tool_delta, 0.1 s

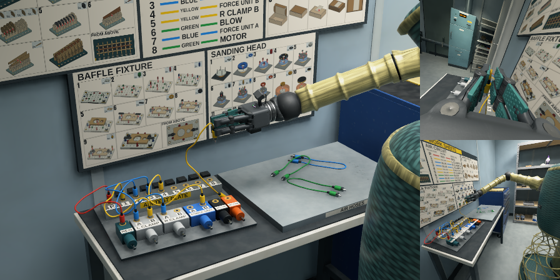R 12 668 1600, -90 7 -42, -42 0 91, 13. Base. Camera 931, -1 41 91, 100 2 0

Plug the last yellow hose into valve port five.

R477500545499500500487 B500500500
